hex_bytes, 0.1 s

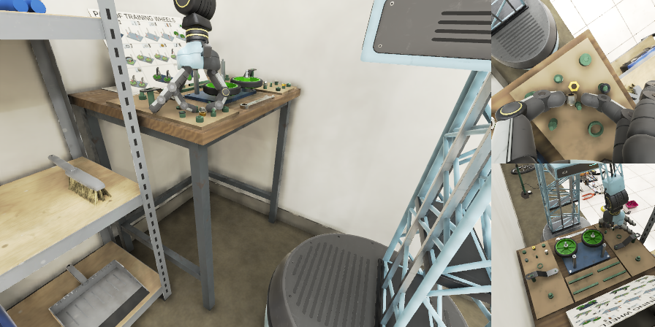R -117 196 647, 6 95 -31, -93 -6 -35, 25, tips 0 -25 158, 30 124 158, 0 23 160, -30 123 159. Base. Camera 1012, 2 49 87, 100 -3 0

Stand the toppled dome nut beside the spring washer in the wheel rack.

8017F2802800800800D50800800800800800800800800800800800800800800800
